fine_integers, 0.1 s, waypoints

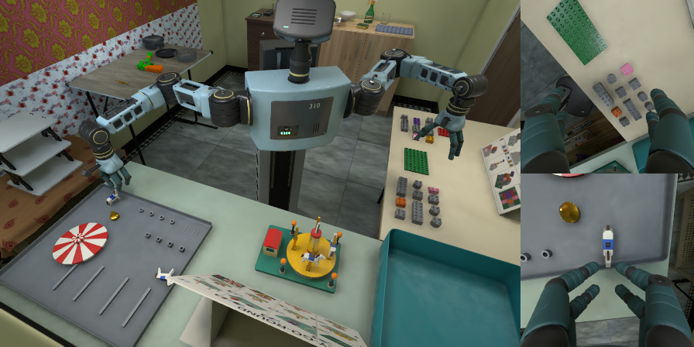R 55 -649 851, 0 0 -100, -64 -77 0, 21, tips 19 -19 131, 19 19 131, -19 19 131, -19 -19 131. L 167 504 978, 1 -1 -100, 92 39 0, 112, tips 19 66 131, 19 -66 131, -19 -66 131, -19 66 131. Base. Camera 838 -254 1575, -72 12 -69, 16 99 1
5525,-64931,85076,-29531,10712,-14,2137,1866,-1864,13131,1857,1894,13086,-1857,1902,13118,-1857,-1893,13138,16738,50440,97759,17276,26139,-48,11170,1856,6604,13107,1857,-6613,13102,-1857,-6612,13102,-1857,6609,13103,0,0,0

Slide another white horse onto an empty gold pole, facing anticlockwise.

5522,-65017,83910,-29544,10722,41,2167,1866,-1787,13131,1857,1956,13081,-1857,1942,13113,-1857,-1933,13133,16808,50432,97740,17283,26151,-63,11170,1856,6611,13104,1857,-6611,13103,-1857,-6611,13103,-1857,6615,13101,13,9,-3
